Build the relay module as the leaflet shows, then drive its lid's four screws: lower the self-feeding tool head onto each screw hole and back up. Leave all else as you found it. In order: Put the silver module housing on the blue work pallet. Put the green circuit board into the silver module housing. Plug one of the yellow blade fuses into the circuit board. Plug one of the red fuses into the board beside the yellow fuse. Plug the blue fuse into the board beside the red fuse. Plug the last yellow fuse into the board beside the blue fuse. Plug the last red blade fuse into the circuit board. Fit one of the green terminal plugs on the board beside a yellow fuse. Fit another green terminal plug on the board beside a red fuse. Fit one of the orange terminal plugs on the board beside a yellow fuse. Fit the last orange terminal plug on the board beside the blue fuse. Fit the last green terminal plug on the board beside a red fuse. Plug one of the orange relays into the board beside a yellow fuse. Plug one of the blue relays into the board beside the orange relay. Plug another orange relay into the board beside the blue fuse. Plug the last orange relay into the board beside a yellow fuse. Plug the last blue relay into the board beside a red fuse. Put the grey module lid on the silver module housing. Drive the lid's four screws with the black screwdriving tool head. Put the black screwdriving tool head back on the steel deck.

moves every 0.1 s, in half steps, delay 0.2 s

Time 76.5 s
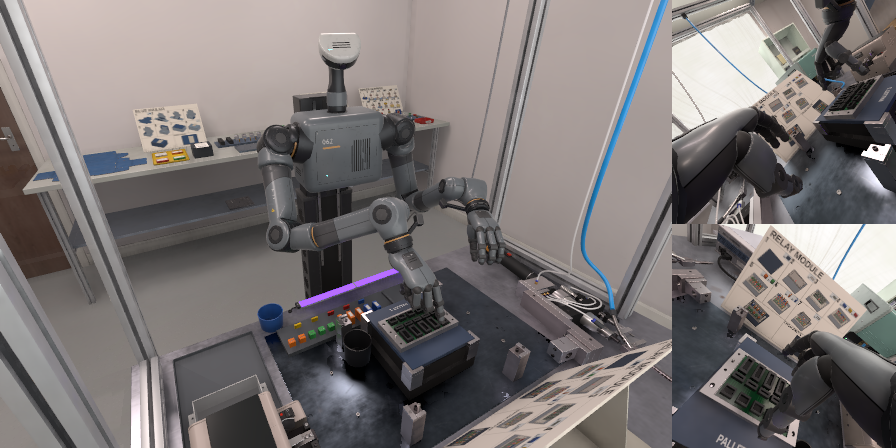C528 R544633401504600502546500411071t517488622i529606624m506546584r487541567e461622465 L594632446498588453501547588055t517489624i527418625m506417625r484416621e569640563

R496500502t500506502i500497501m500500496
R480502506500504500500t500512502i499492502
R460508510498510501500t500514501i499489501
R437512517498514501500i499488500e455522521
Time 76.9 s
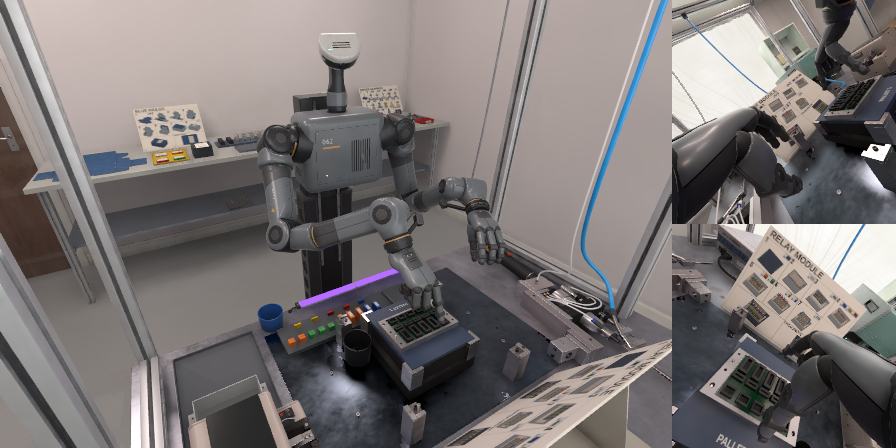C528 R544633401504600502546500411070t517488622i529605624m506544576r487541567e460623465 L594632446498588453501547588055t517489624i527418625m506417625r484416621e569640563

R418516525501518502500t500506500i499490499e442526531
R409518525501520502500i499489500
R406520527501522502500t500502498i499487500
R403518526501522502500t500508499i499487500
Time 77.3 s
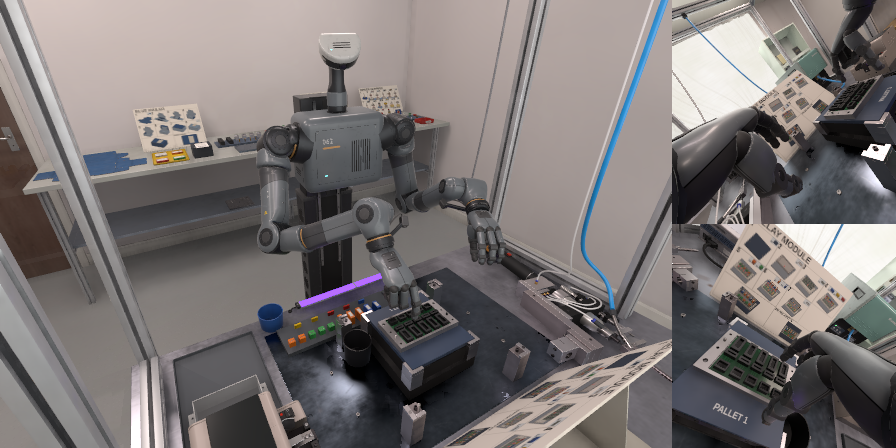C528 R531636405503600501537499407047t517503625i528590625m506544575r487541567e451627470 L594632446498588453501547588055t517489624i527418625m506417625r484416621e569640563

R402518524500522504500t500512500i499488500
R402520524500522504500t500512500i499488500
R401520527501522502500t500510500i499488500
R402522529501520502500t500508500i499493500
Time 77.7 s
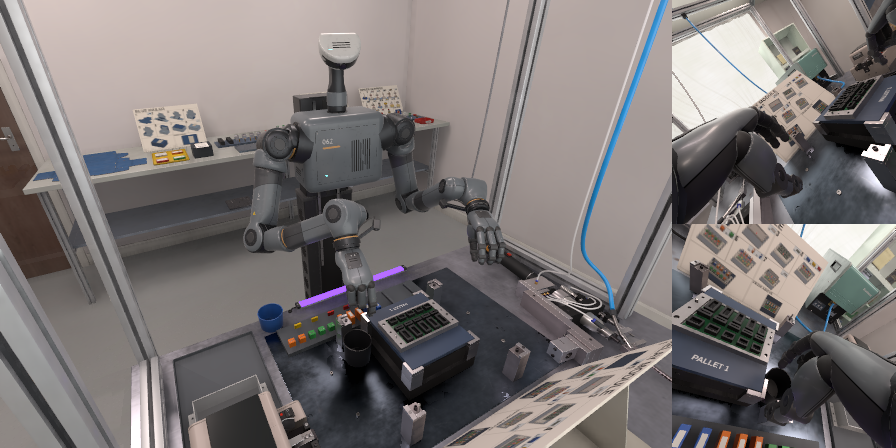C528 R510640411502600500521499402033t517510623i526575625m506544575r487541567e438633481 L594632446498588453501547588055t517489624i527418625m506417625r484416621e569640563

R406528527501520502500t500508500i500495500
R407534526502522504500t500510500i500497500
R411538524500520504500t500507500i500499500e448494568
R423546522499516503500t500503499i499494498m500500499r500500499e453490565
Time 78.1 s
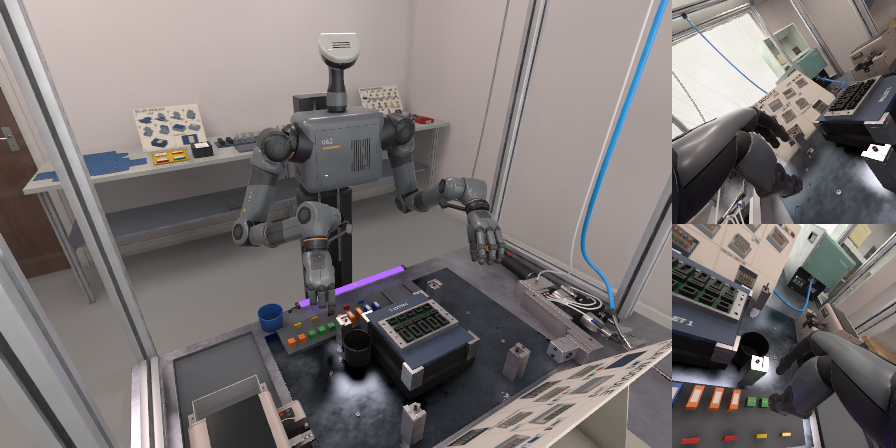C528 R488645417502600500505500400016t517521624i525564625m506544575r487541567e425635496 L594632446498588453501547588055t517489624i527418625m506417625r484416621e569640563

R440552518501514502500t500501500i500499500m500499500r500499500
R463548511m500500501
R482540505500504500500t501506499i500496499m500500499r500500499
R494524501t500501500i500501500m500501500r500501500
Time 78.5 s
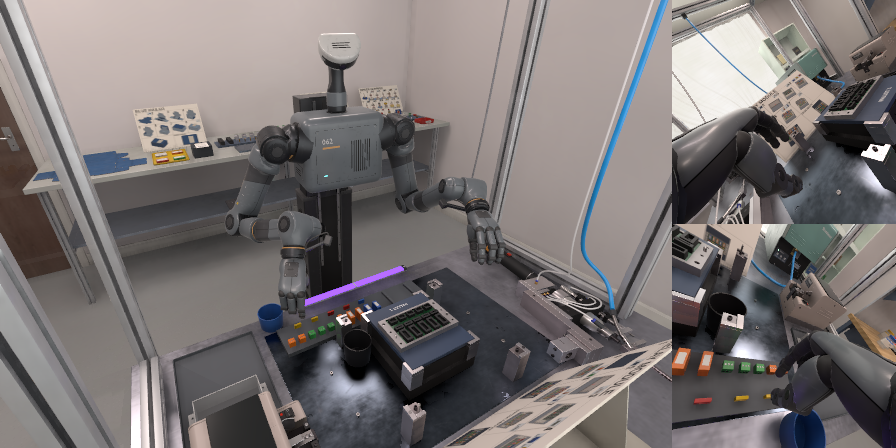C528 R471655421500600500492500400007t517527623i525559624m506544574r487540566e415633510 L594632446498588453501547588055t517489624i527418625m506417625r484416621e569640563

Rt500502500i500499500
Rt500506499i500495499m500500498r500500499
Rt499500500i500501500m500499500r500500501
R502502499t499500501i500503501m500500501
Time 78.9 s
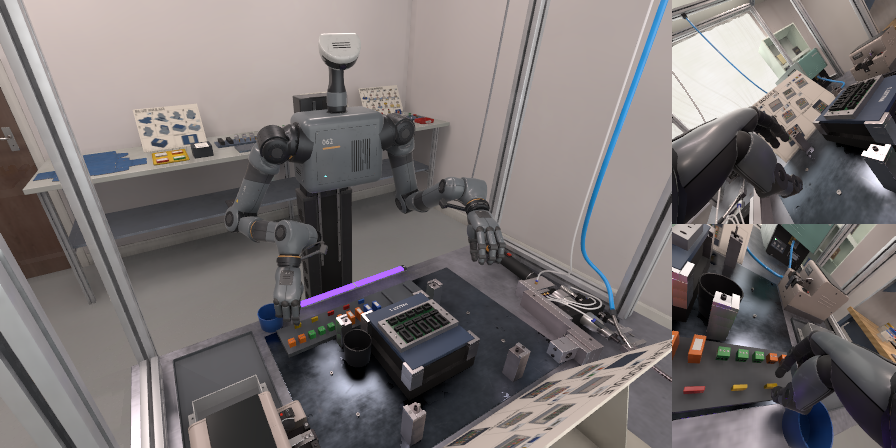C528 R468660422500600500490500400006t517530623i525560624m506544575r487541566e414633514 L594632446498588453501547588055t517489624i527418625m506417625r484416621e569640563

R502512499r500500501
R501522502498500501500
R499524503i500501500
R498520501
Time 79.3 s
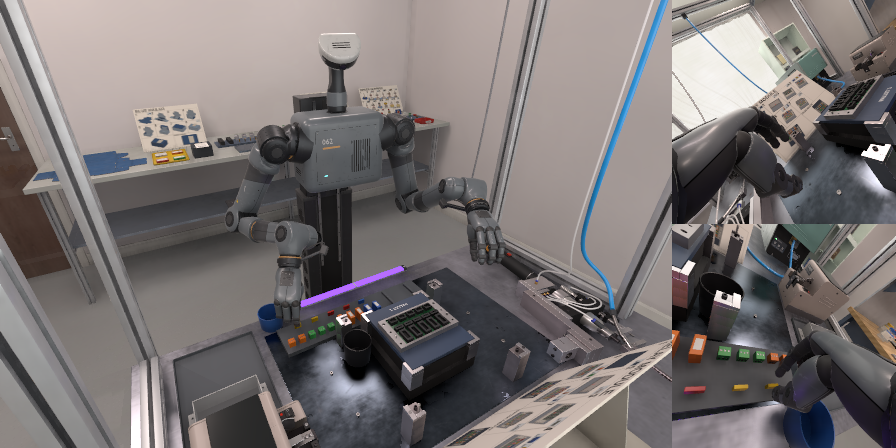C528 R469661422500600500490500400005t516531624i525561625m506544575r487541567e414633514 L594632446498588453501547588055t517489624i527418625m506417625r484416621e569640563

hold
hold
hold
Rt500507500i499495500
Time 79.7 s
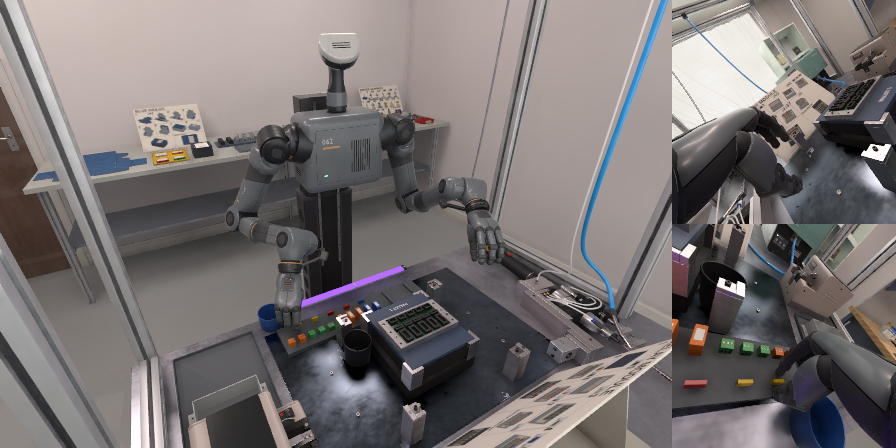C528 R468666422500600499490499400005t516531624i525562625m506544575r487540567e414633515 L594632446498588453501547588055t517489624i527418625m506417625r484416621e569640563

R500500500
Rt500507500i499494500
Rt500507500i499494500
Ri499494500
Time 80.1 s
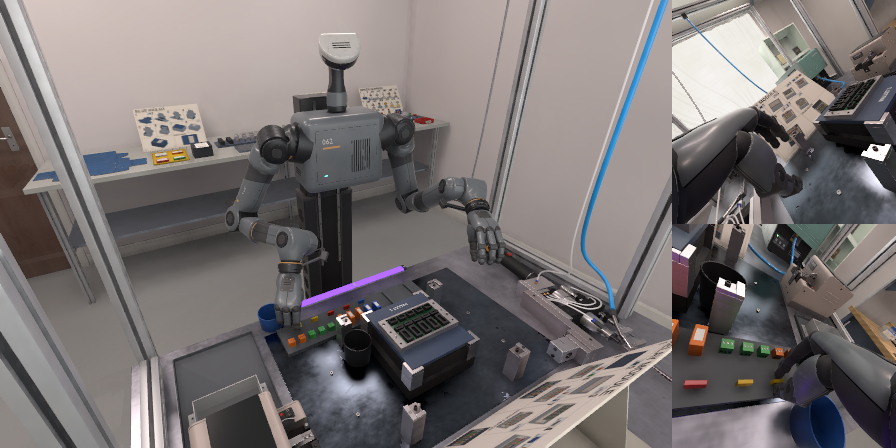C528 R468665422500600499490499400000t516536624i524558625m506544575r487540567e414633516 L594632446498588453501547588055t517489624i527418625m506417625r484416621e569640563

Rt501504498i500496498
Rt502509496i499491496m500500498r500500498
Rt503514494i499487493m500500497r500500497
Rt503514495i499486494r500500497
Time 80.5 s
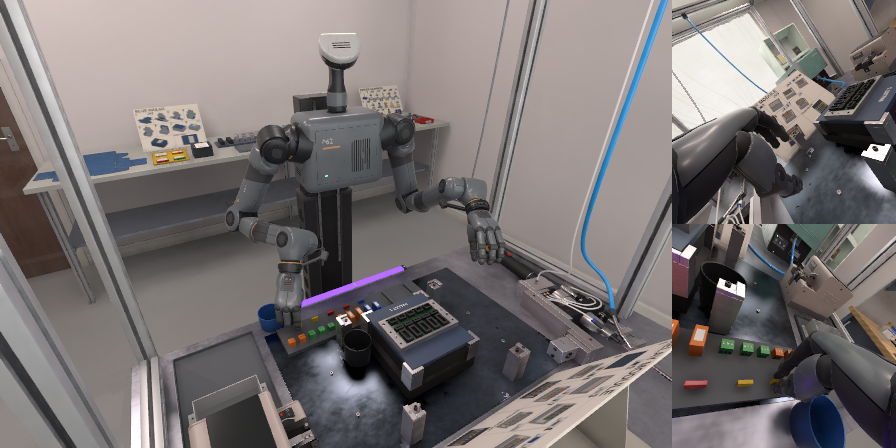C528 R468665422500600499490499400000t516539624i524555626m506544575r487540567e414633515 L594632446498588453501547588055t517489624i527418625m506417625r484416621e569640563

Rt503514495m500500497r500500497
R500494500m500500497r500500497
R500486500m500500497r500500497
R502468499m500500497r500500497
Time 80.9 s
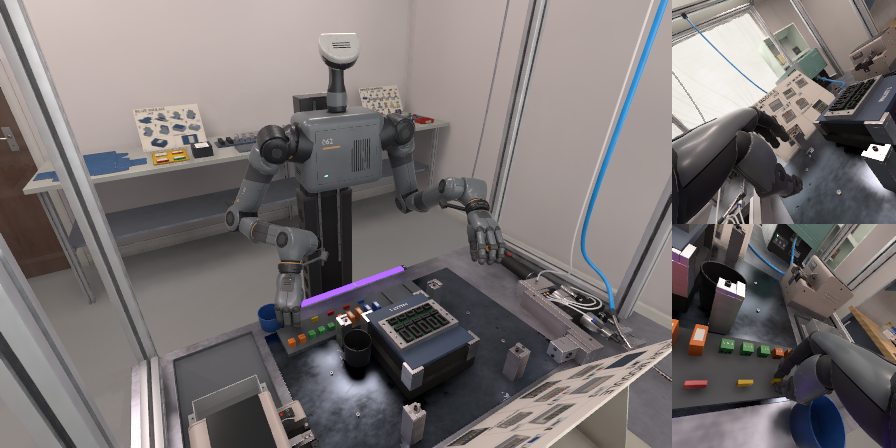C528 R468665422500600499490499400000t515541623i524554625m506544571r487541563e414633516 L594632446498588453501547588055t517489624i527418625m506417625r484416621e569640563

R504448498
R517434493m500500497r500501497e510502459
R537428485
R559438476m500500497r500501498
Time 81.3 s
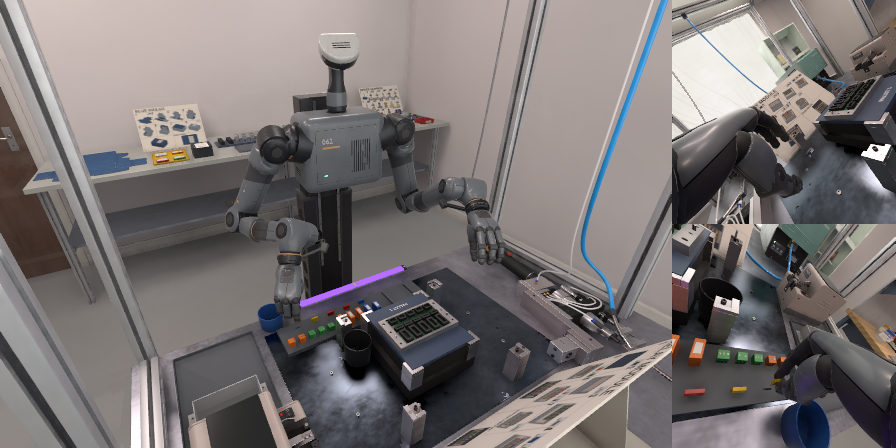C528 R469657422500600499490499400000t515541623i524554625m506544568r487541560e415633513 L594632446498588453501547588055t517489624i527418625m506417625r484416621e569640563

R579456470
R586472466t505513496m500501498r500501499
R588480465
R588482465
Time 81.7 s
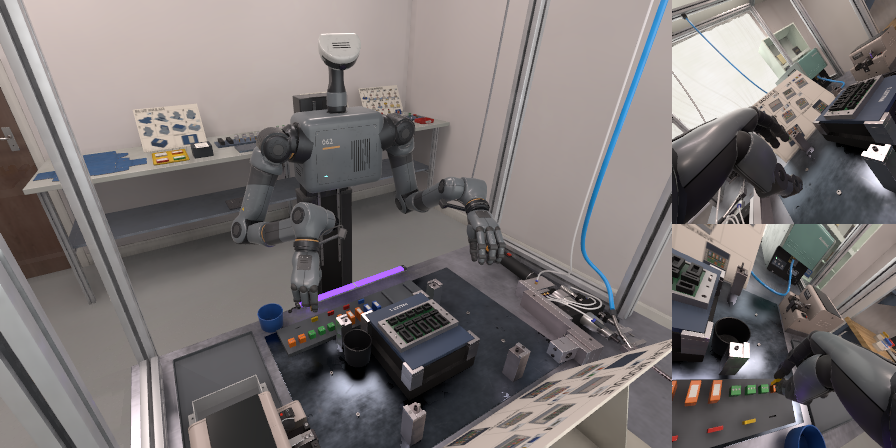C528 R484645416500600499490499400000t515541623i524554625m506544565r487542557e424635498 L594632446498588453501547588055t517489624i527418625m506417625r484416621e569640563

R588482465
R590482464
R591482463e569476441
R591482463
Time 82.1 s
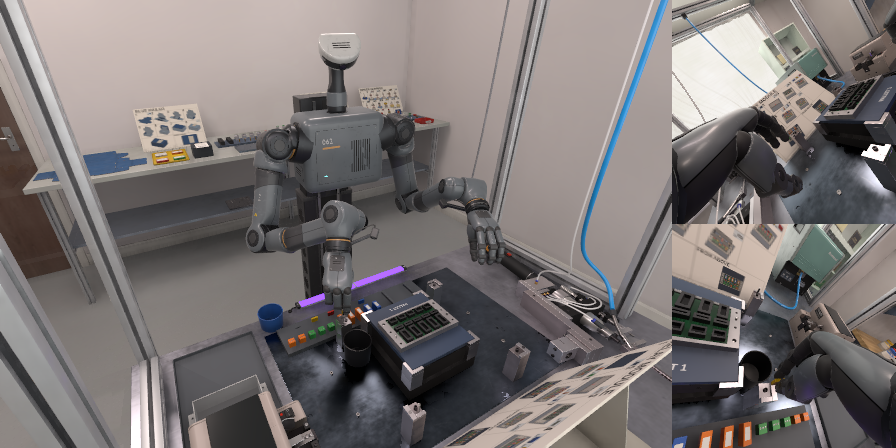C528 R503641408499600500490500400000t515541623i524554625m506545564r486543557e440634483 L594632446498588453501547588055t517489624i527418625m506417625r484416621e569640563

R588480465
R581486469
R567496474e548470470
R547506482e524478476
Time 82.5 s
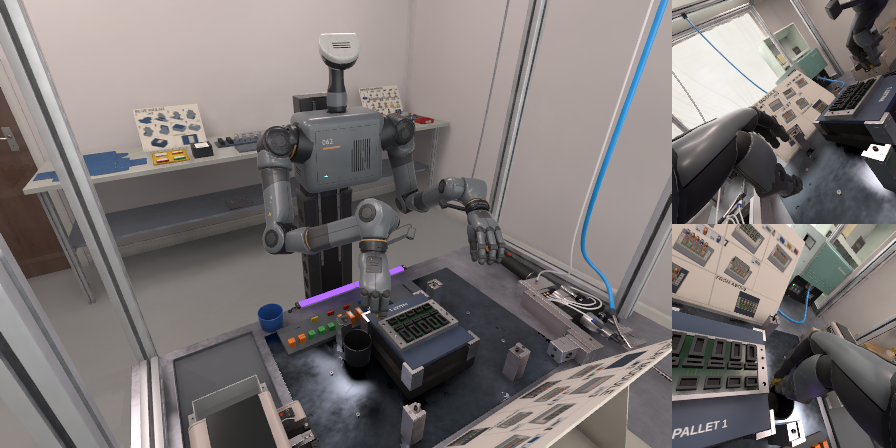C528 R523637400499600500490500400000t515541623i524554625m506545564r486543557e456628471 L594632446498588453501547588055t517489624i527418625m506417625r484416621e569640563

R522514491
R505516497
hold
R498502501
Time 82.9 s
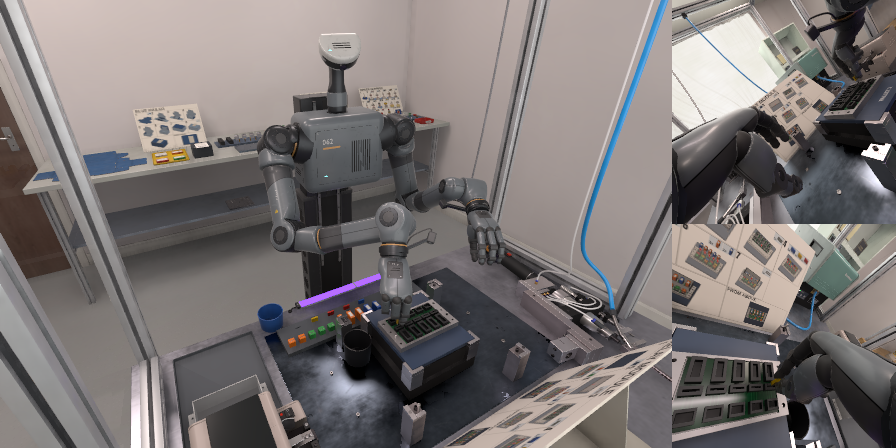C528 R532639397499600499490499400000t515541623i524554625m506545564r486543557e463624466 L594632446498588453501547588055t517489624i527418625m506417625r484416621e569641563

hold
hold
R497502504494508497500
R496506505486516494500
R497508504488512495500
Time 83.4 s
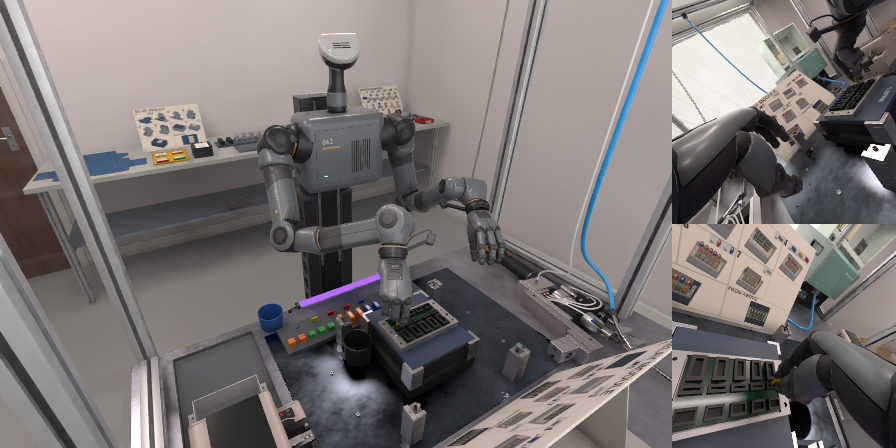C528 R532639397500600499490499400000t515541623i524554625m506545564r486543557e463624467 L594632446498588453501547588055t517489624i527418625m506417625r484416621e569640563

R500506500
R500504500t506513496i499486494m500500499
R500504500
hold
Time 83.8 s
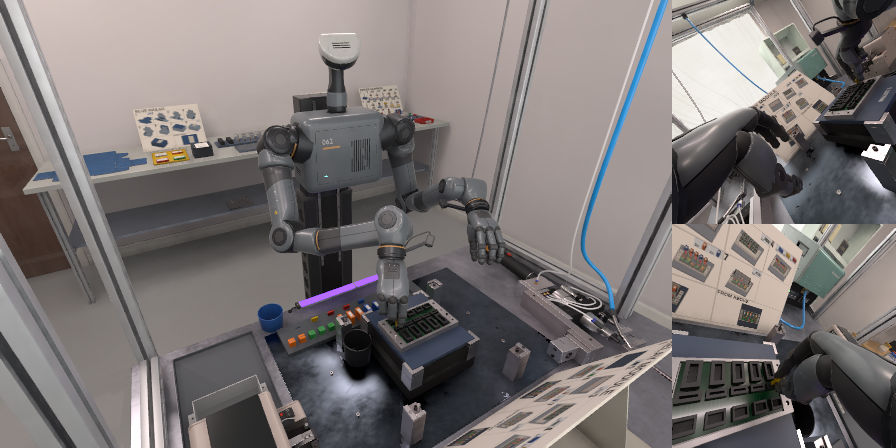C528 R531640397503600492482493402000t515541623i524554625m506545564r486543557e462626469 L594632446498588453501547588055t517489624i527418625m506417625r484416621e569640563

hold
R501510502496500502500
R501518502495500503500
R501524502496500502500
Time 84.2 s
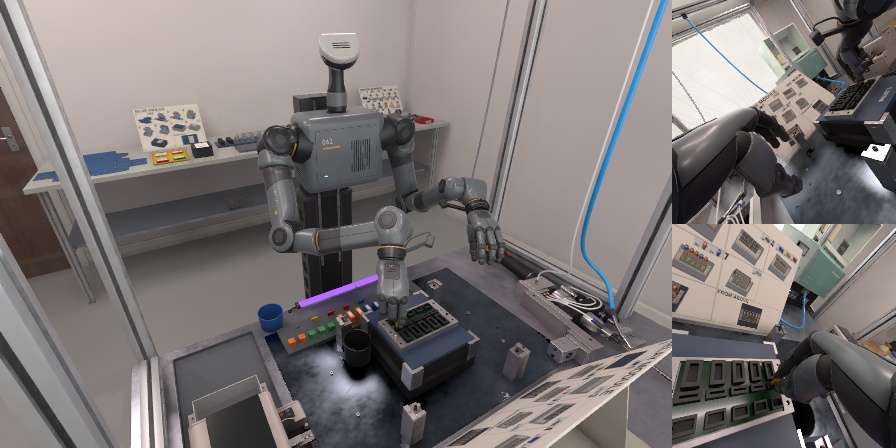C528 R531641398503600492483493402000t515541624i524554625m506545563r486543557e462626469 L594632446498588453501547588055t517489624i527418625m506417625r484416621e569640563

R500526500
R499524498
hold
hold
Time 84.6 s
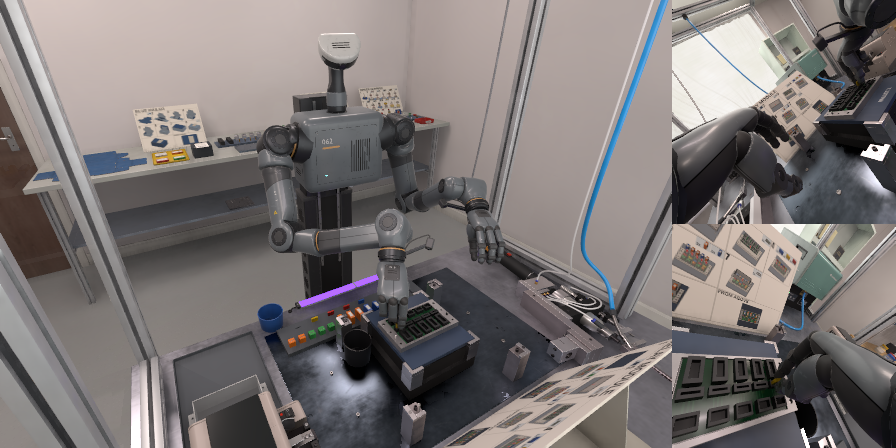C528 R532642398502599488483489402000t515541624i524554625m506545563r486543557e461627470 L594632446498588453501547588055t517489624i527418625m506417625r484416621e569640563

R499516498t503507498i499493497
R499510498t500501500i500499500
R501508497t500499500i500501500
R501504497t500498500i500502500
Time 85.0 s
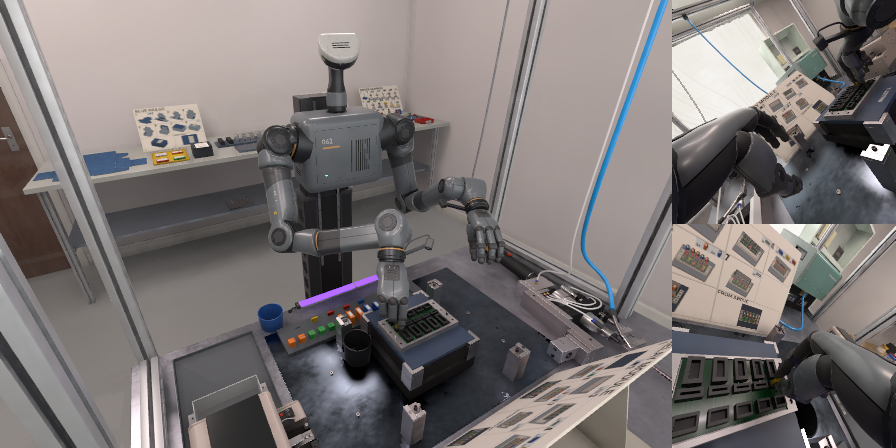C528 R532642398502599488483489402000t515541624i524554625m506545563r486543557e461627470 L594632446498588453501547588055t517489624i527418625m506417625r484416621e569640563

R500498500t501498500i500503500
R500492500t501498500i500504500
R500476500t502492499i501508500m500499504r500499504
R497464504i501506500m500498507r500498506
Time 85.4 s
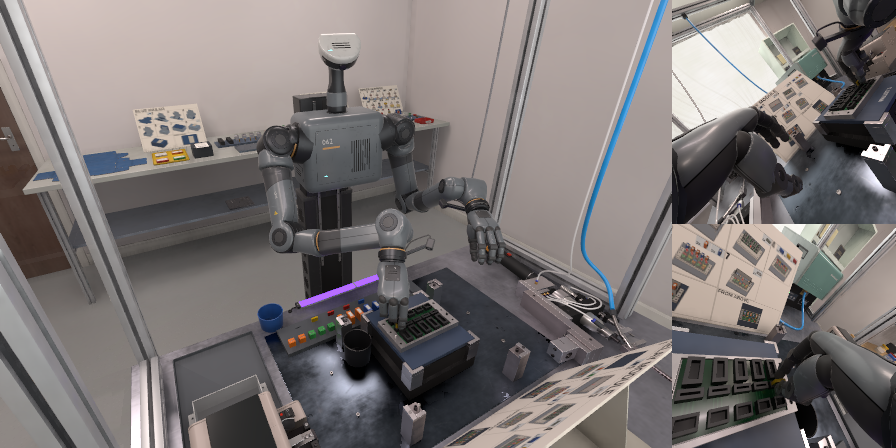C528 R532642398502599489483490402000t515538624i524557625m506545563r486543557e461627470 L594632446498588453501547588055t517489624i527418625m506417625r484416621e569641563

R476476519502498499500t501495500i500503500m500499508r500498507
R456496537503496501500m500500507r500499505e457518518
R437508553505498502500m500500505r500500504e443526530
R428510560505498502500m500500503
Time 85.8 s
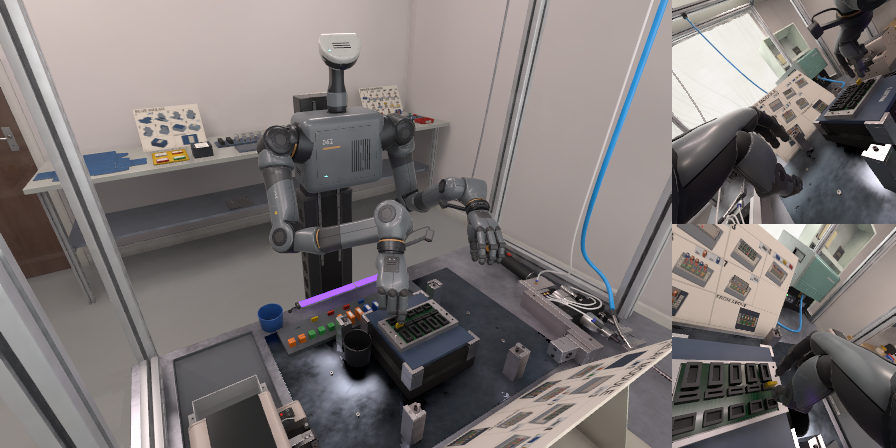C528 R530637399502599490484490402005t516531623i525563625m506543569r487541562e461627470 L595632446498588453501547588055t517489624i527418625m506417625r484416621e569640563

R425512564505496502500
R426514566508496503500
R427520563508496503500
R428526560505496502500
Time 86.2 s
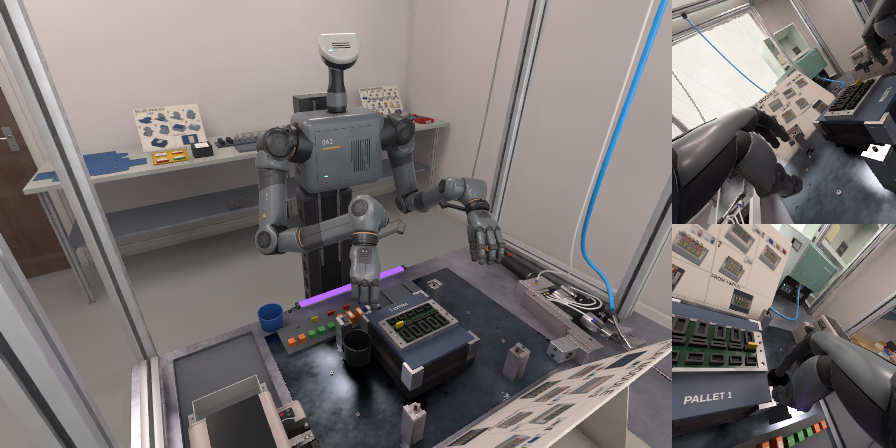C528 R515639412502600493486493401005t516531624i525562625m506544574r487541566e447633479 L594632446498588453501547588055t517489624i527418625m506417625r484416621e569641563

R430536559505496502500e423506565
R436548554505498502500e424498567
R451560544505498502500
R467564531
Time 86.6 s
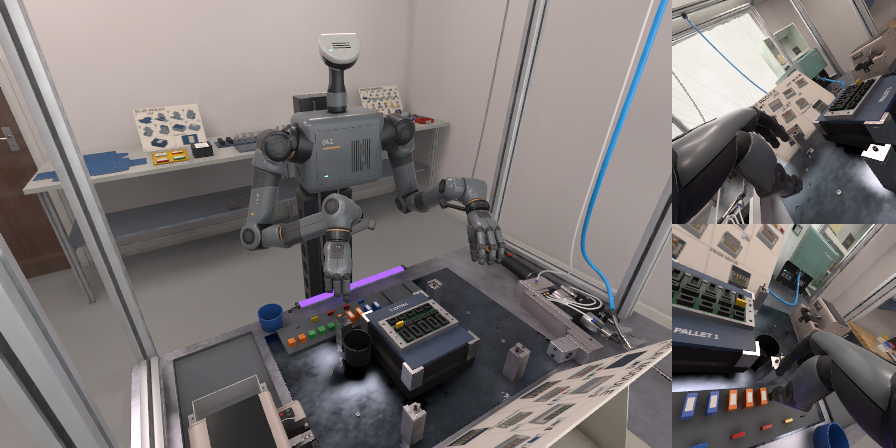C528 R499645426501600497489497401005t516531624i525562625m506544574r487541566e431636493 L594632446498588453501547588055t517489624i527418625m506417625r484416621e569641563

R482556516
R494542505501500502500
R499524503
hold
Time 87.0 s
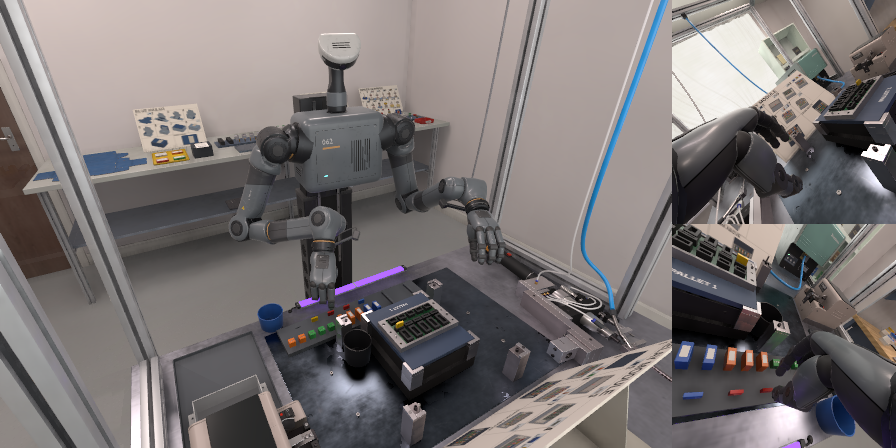C528 R491657433500600500490500400005t516531624i525562625m506544574r487541566e420635505 L594632446498588453501547588055t517489624i527418625m506417625r484416621e569640563

hold
hold
R500510500
R500522500
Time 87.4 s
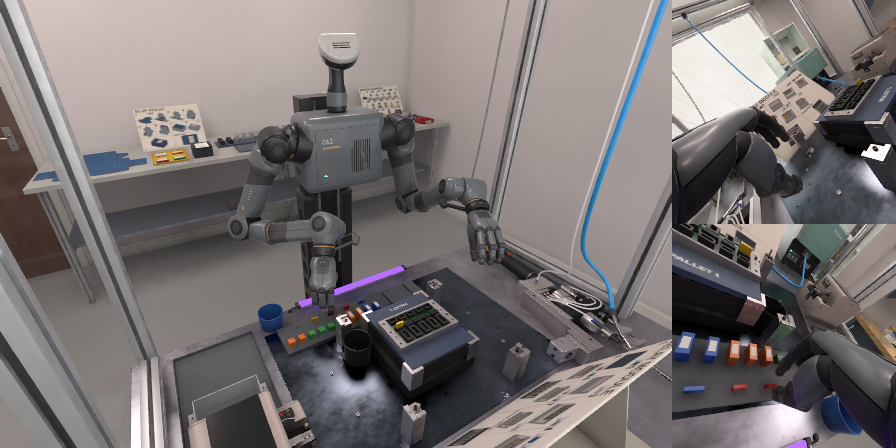C528 R491660433500600500490500400005t516531624i525562625m506544574r487541566e420635506 L594632446498588453501547588055t517489624i527418625m506417625r484416621e569640563

R500524500
R500518500
R500510500
hold
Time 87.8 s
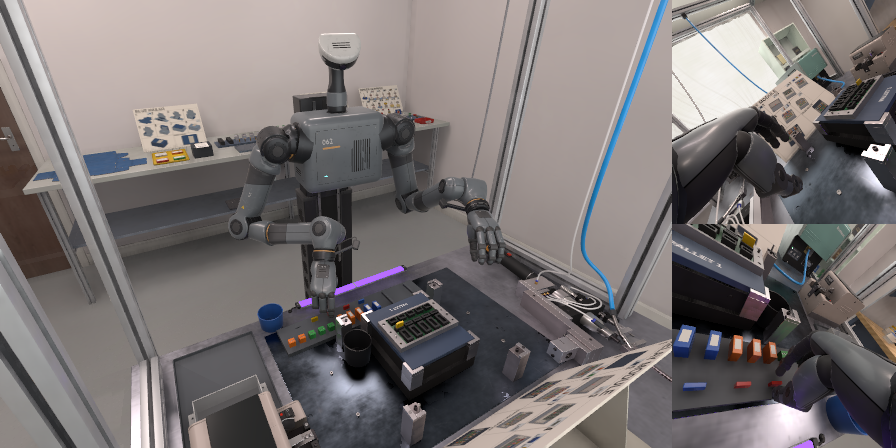C528 R491665433500600500490500400005t516531624i525562625m506544574r487541566e419635507 L594632446498588453501547588055t517489624i527418625m506417625r484416621e569640563

hold
Rt501504500i500498500
Rt501506500i500496500
hold
Rt500505500i500496500
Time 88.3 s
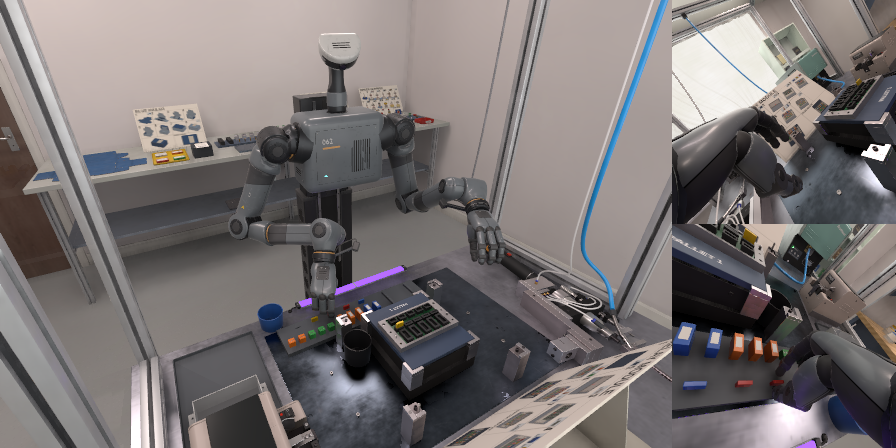C528 R491665433500600500490500400003t517533624i525561625m506544574r487541566e419635507 L594632446498588453501547588055t517489624i527418625m506417625r484416621e569640563

Rt500505500i500496500
Rt500505500i500496500
Rt500501500
Rt501505498i500495498
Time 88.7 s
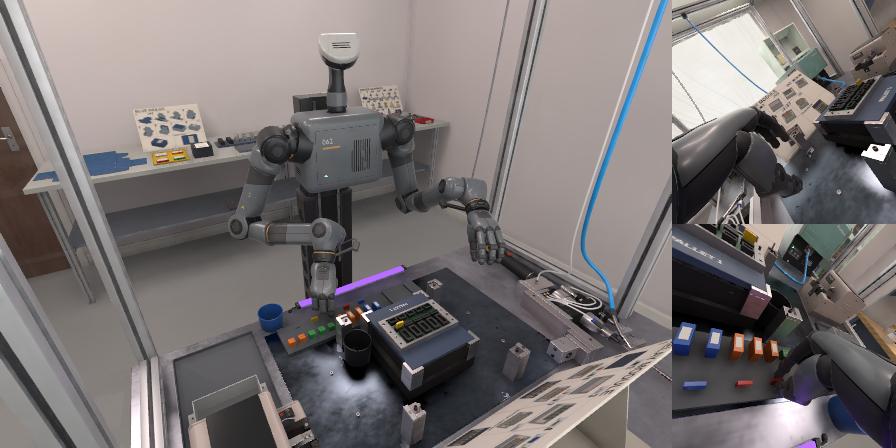C528 R491665433500600500490500400000t517538624i524557625m506544574r487541566e419635507 L594632446498588453501547588055t517489624i527418625m506417625r484416621e569640563

R500500500t501510496i499491496m500500497r500500497
R500492500t502515494i499488494
R500478500m500500497r500500497
R502458499i499488495m500500497r500500497
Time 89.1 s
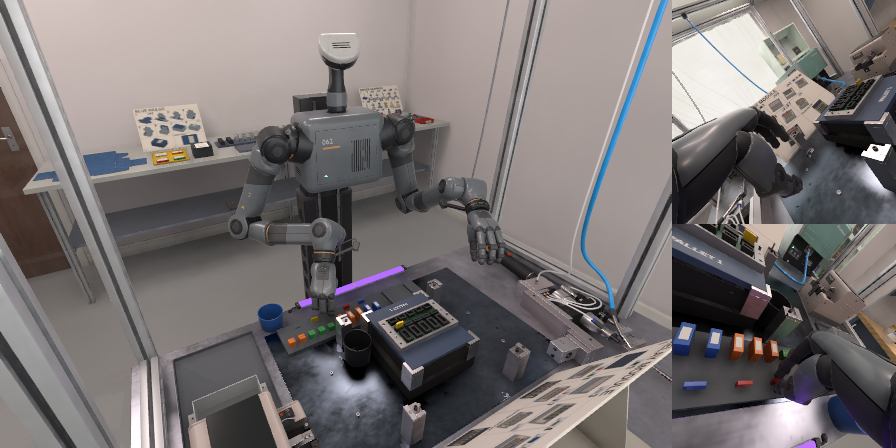C528 R491665433500600500490500400000t516540623i524555624m506544573r487541565e419635507 L594632446498588453501547588055t517489624i527418625m506417625r484416621e569640563

R507440496t503512496m500500497e513502473
R523428483m500500497r500500497e533504451
R542428469m500500497r500500497e556506435
R561444457e572504426
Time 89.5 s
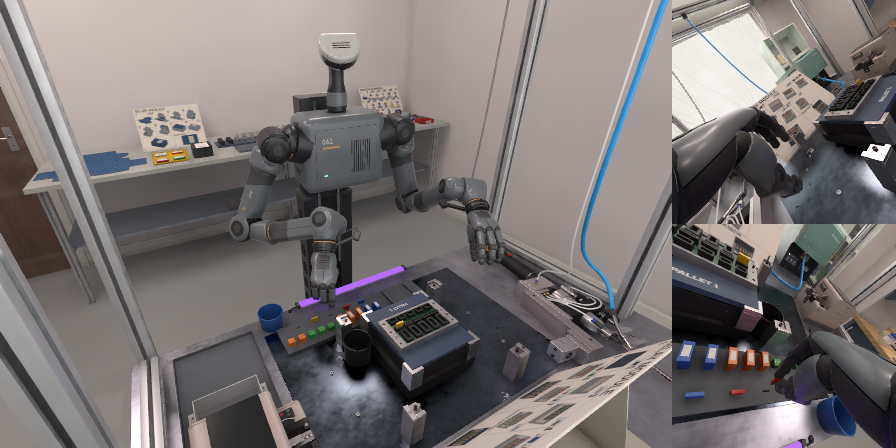C528 R492655433500600500490500400000t516541623i524555624m506544569r487541561e421635504 L594632446498588453501547588055t517489624i527418625m506417625r484416621e569640563

R572462449m500500497r500501497e576498426
R575472445e577490431
R577476444e575484436
R579478445499500498500m500501498r500501499e573478441
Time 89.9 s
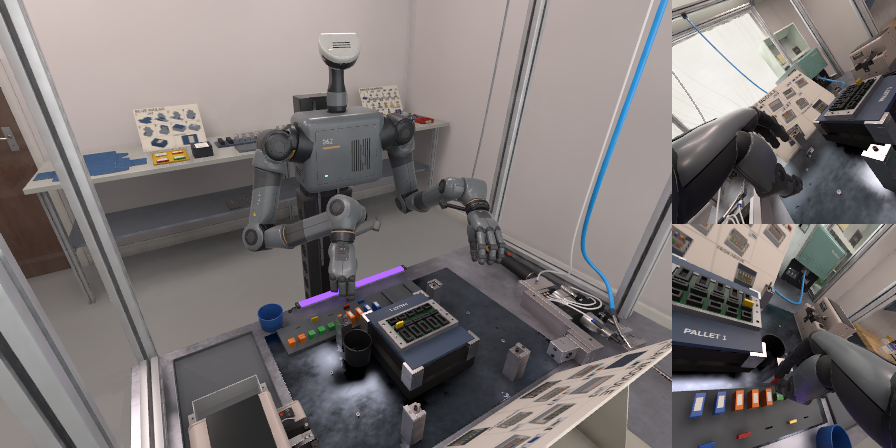C528 R506644423500600500490500400000t516541623i524555624m506544566r487541558e436636489 L594632446498588453501547588055t517489624i527418625m506417625r484416621e568640563

R578478446
R579478445
R578480446
R568488453e550462458
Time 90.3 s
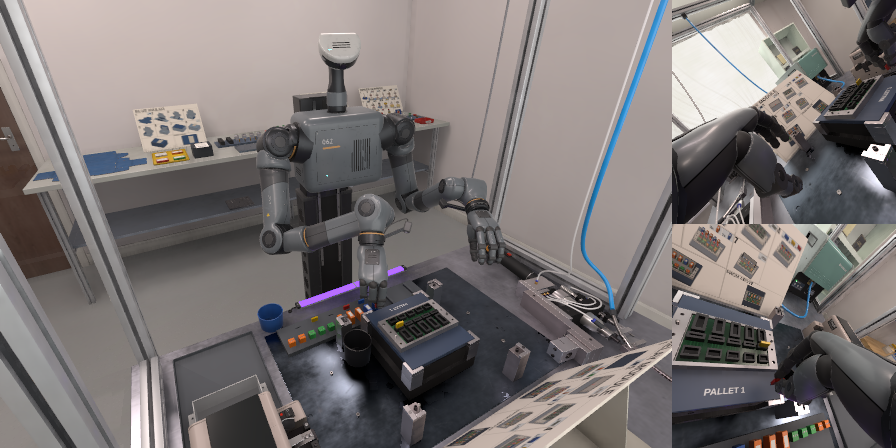C528 R525638409500600501490501400000t516541623i524555624m506545563r486542556e457629473 L594632446498588453501547588055t517489624i527418625m506417625r484416621e568640563

R553500463e526464459
R528510476e508478476
R508516489e497494495
hold
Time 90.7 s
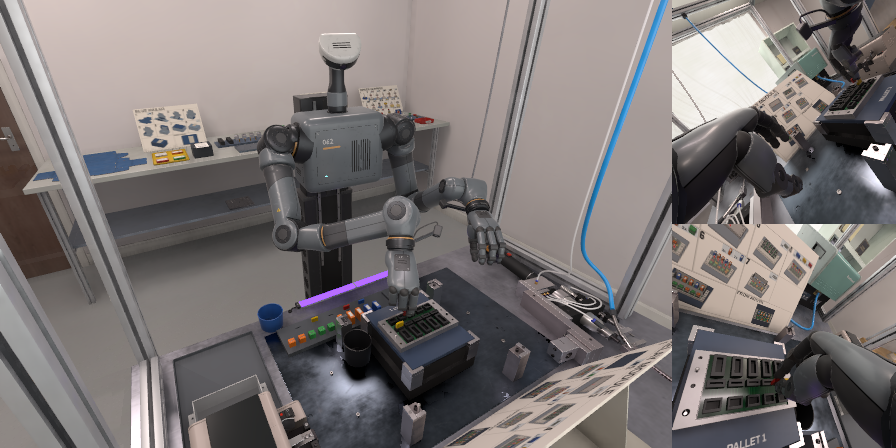C528 R537637401499600500490500400000t516541623i524555624m506545563r486542556e465622466 L594632446498588453501547588055t517489624i527418625m506417625r484416621e569640563

R498504501
Rt505512496
hold
R500502500497500499500
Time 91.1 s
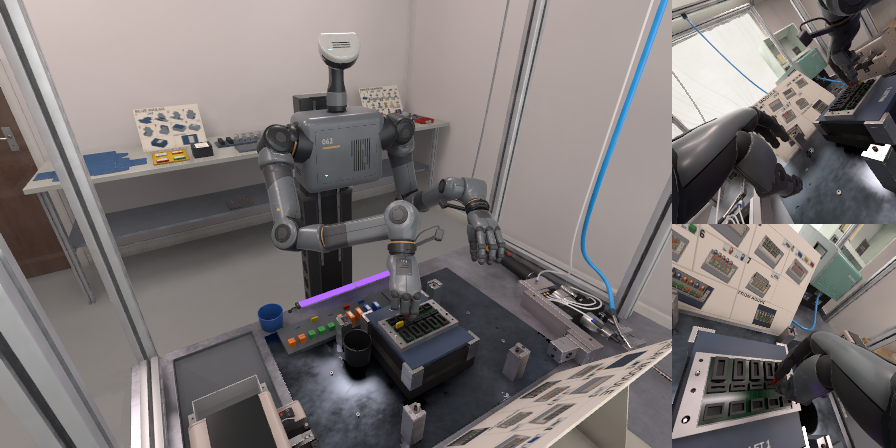C528 R537639401500600500490500400000t516541623i524555624m506545563r486542556e465622465 L594632446498588453501547588055t517489624i527418625m506417625r484416621e569640563

R498504501488506495500
R496508502480510492500
R497510504486506494500
R498508501495502498500
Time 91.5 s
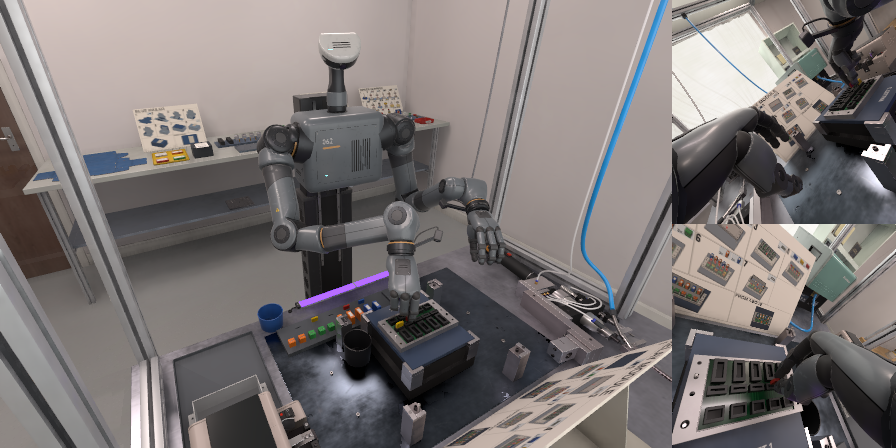C528 R537639400503600494487494401000t516541623i524555624m506545563r486542556e464623466 L594632446498588453501547588055t517489624i527418625m506417625r484416621e569640563

hold
hold
hold
R500502500
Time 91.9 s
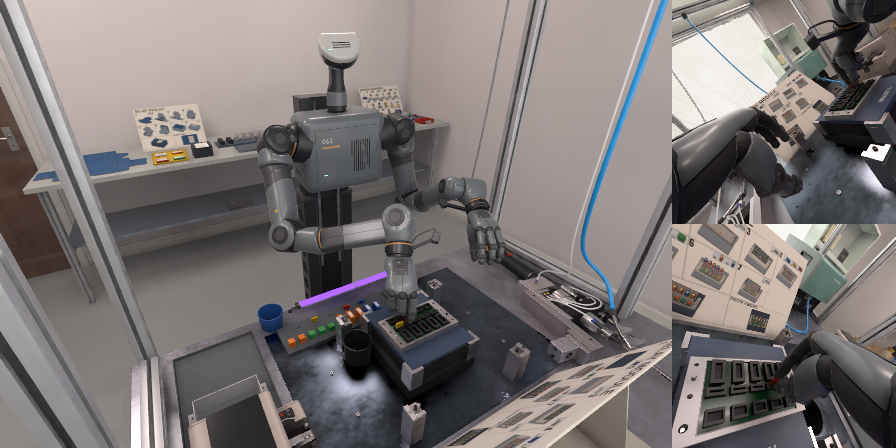C528 R537640400504599489485490402000t516541623i524555624m506545563r486542556e462624467 L594632446498588453501547588055t517489624i527418625m506417625r484416621e569640563

hold
R500504500498502496500
R499506503495502496500
R498512501496502497500
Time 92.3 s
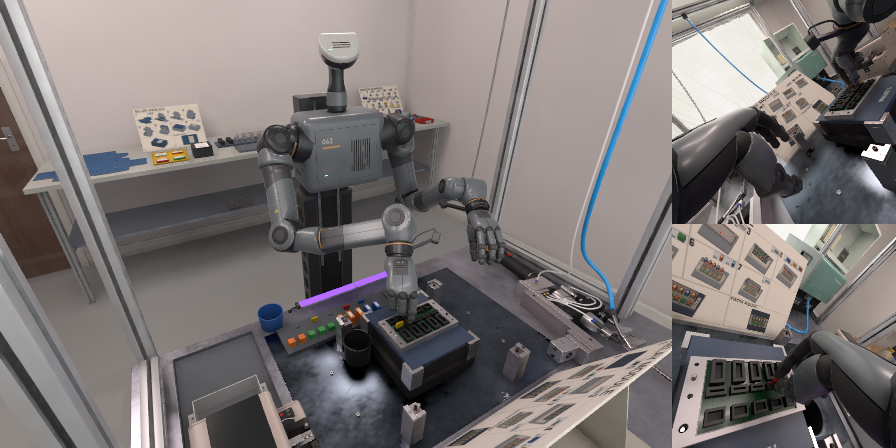C528 R537640400504599489485490402000t516541623i524555624m506545563r486542556e462624467 L594632446498588453501547588055t517489624i527418625m506417625r484416621e569640563

R500520500
R500524500
R500526500
R501520497
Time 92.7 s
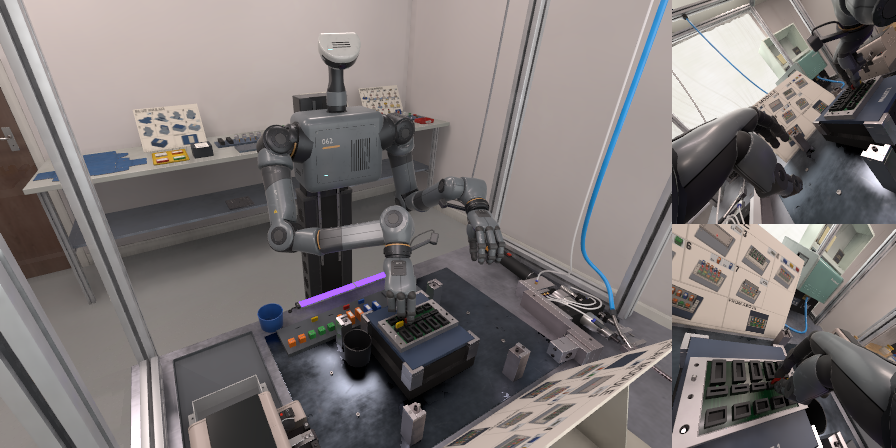C528 R537642401506599486484488402000t516541623i524555624m506545563r486542556e461626469 L594632446498588453501547588055t517489624i527418625m506417625r484416621e569640563

hold
hold
hold
R502512499t503506498i500494498
R502508499t500501500i500500501
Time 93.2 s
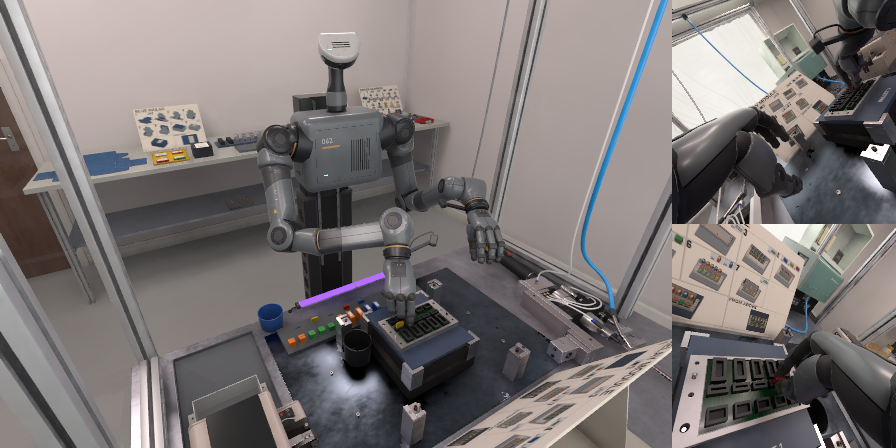C528 R537643401507599486484487402000t516541623i524555624m506545563r486542556e460626469 L594632446498588453501547588055t517489624i527418625m506417625r484416621e568640563

R501506497t500499500i500501500
R499502498t500498500i500502500
R499498498t501498500i500503500
R499490498t501497500i500503500
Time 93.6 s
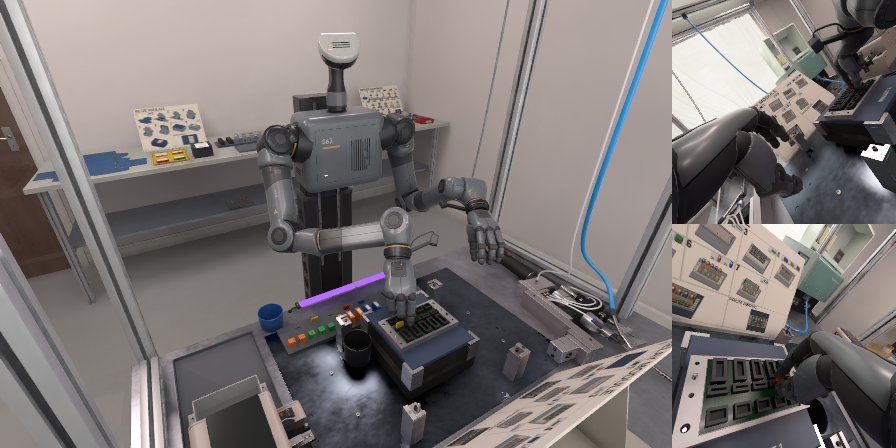C528 R537642401506599487484488402000t515540623i524555625m506545563r486542556e461626469 L594632446498588453501547588055t517489624i527418625m506417625r484416621e568640563

R500474500t502492500i501506500m500499504r500499504
R497464504t502492500i501504500m500500506r500498506
R486478525501498502500t501495500i500502500m500500506r500498507
R474498550504498503500m500500506r500499506e472516515
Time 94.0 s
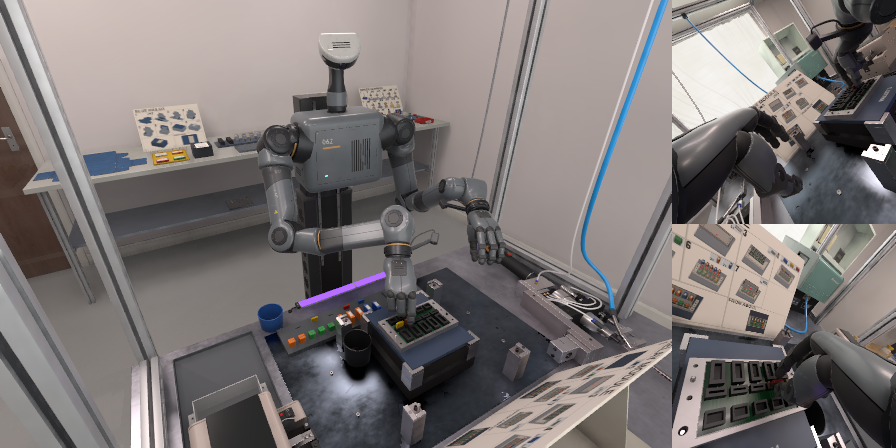C528 R537640400506599487484488402000t516536623i525559624m506545564r487542557e461625468 L594632446498588453501547588055t517489624i527418625m506417625r484416621e569640563

R463508567505498502500m500500505r500500504
R457510577508496503500m500499504
R456514580509496504500r500500501
R458518579507498505500r500500501
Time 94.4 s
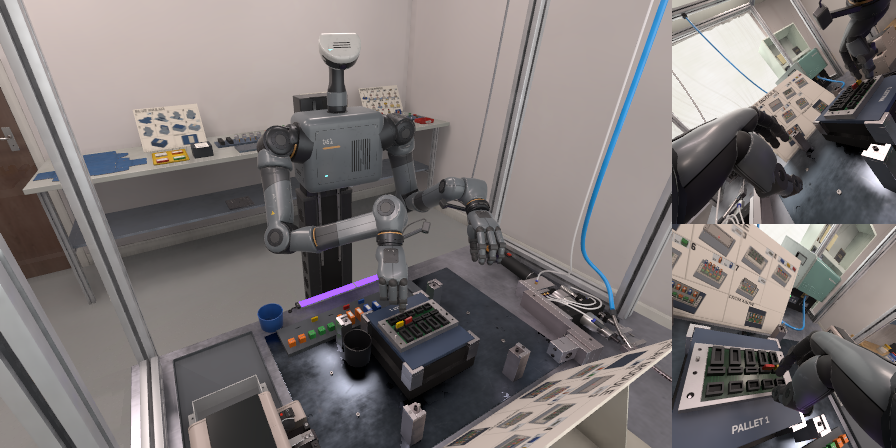C528 R532638410505599489485490402005t517531623i525561624m506544572r487540565e456628471 L594632446498588453501547588055t517489624i527418625m506417625r484416621e569640563

R458524579507498505500m500500501e456522541
R457528577507496505500
R461538572508496503500
R465550566508498503500
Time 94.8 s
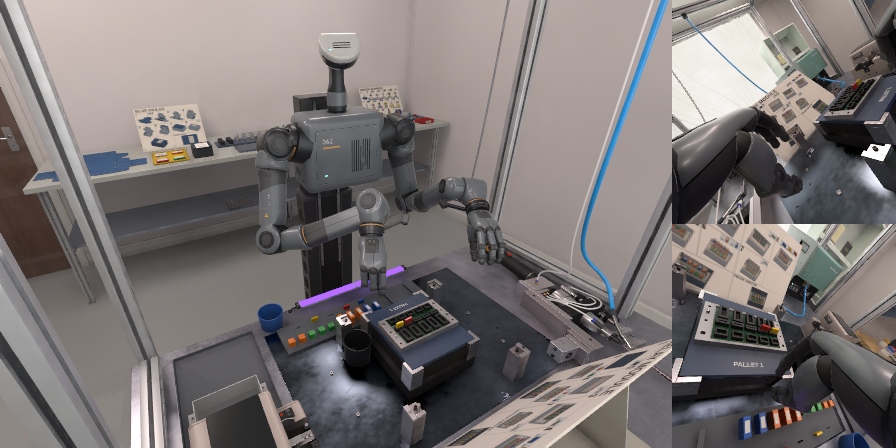C528 R522642428503600494488495401005t517531623i525561624m506543574r487540566e447634481 L594632446498588453501547588055t517489624i527418625m506417625r484416621e569640563

R473558552506498503500
R481564537
R491554521e470500520
R495538507
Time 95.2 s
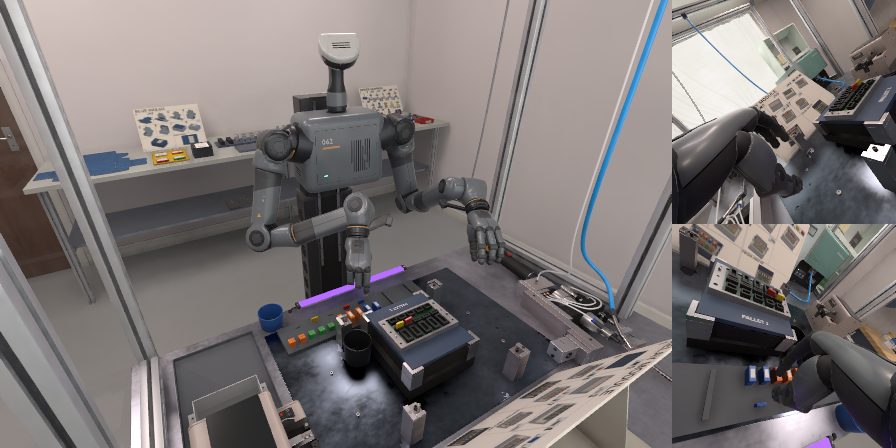C528 R514652442501600499490499400005t517531623i525561624m506543575r487540567e436637492 L594632446498588453501547588055t517489624i527418625m506417625r484416621e569640563

R498520501
R498508501
hold
hold
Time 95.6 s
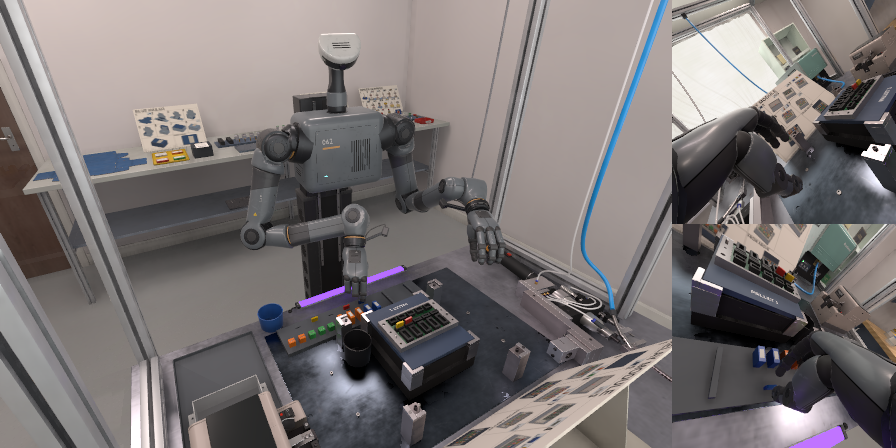C528 R513661445500600500490500400005t517531623i525561624m506543575r487540567e432637495 L594632446498588453501547588055t517489624i527418625m506417625r484416621e569640563

R501510502
R502520504
R501522502
R500518500
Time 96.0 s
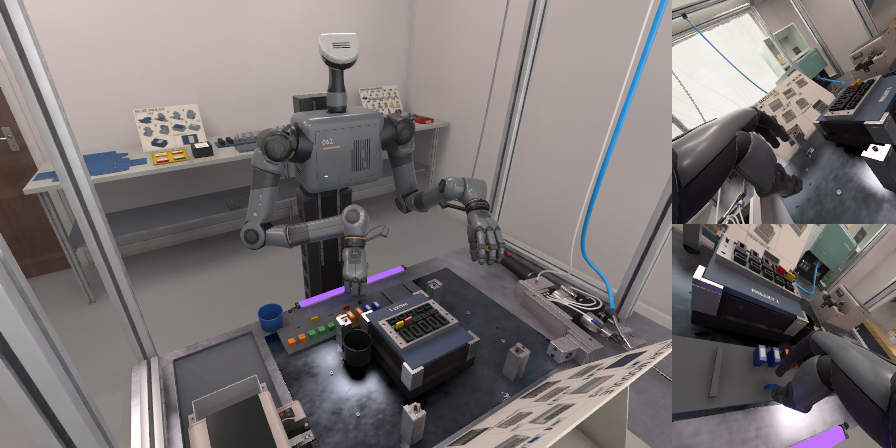C528 R513662445500600500490500400005t517531623i525561624m506543575r487540567e432637496 L594632446498588453501547588055t517489624i527418625m506417625r484416621e569640563

R500510500
hold
hold
Rt500504500i500497500
